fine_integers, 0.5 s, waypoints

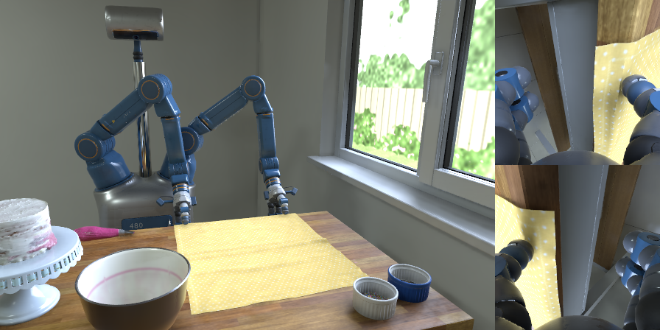R 296 126 -17, 68 0 -73, -73 0 -68, 82, tips 0 -53 116, 16 51 118, -15 52 118. L 294 484 -18, 69 0 -73, 73 0 69, 82, tips 0 53 116, 15 -52 118, -15 -52 118. Camera 1453 34 469, -94 26 -23, 26 96 1
29562,12596,-1743,-17827,17836,-6949,8219,0,-5331,11627,1551,5137,11776,-1527,5160,11785,29352,48410,-1843,17777,17834,7090,8230,0,5317,11598,1503,-5177,11753,-1511,-5168,11756

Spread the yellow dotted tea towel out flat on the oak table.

29803,12623,-1693,-17811,17842,-6913,7774,0,-4853,11570,1552,4940,11773,-1527,5020,11785,29558,48441,-1810,17850,17941,6998,7807,0,4938,11599,1504,-4980,11749,-1511,-4971,11752
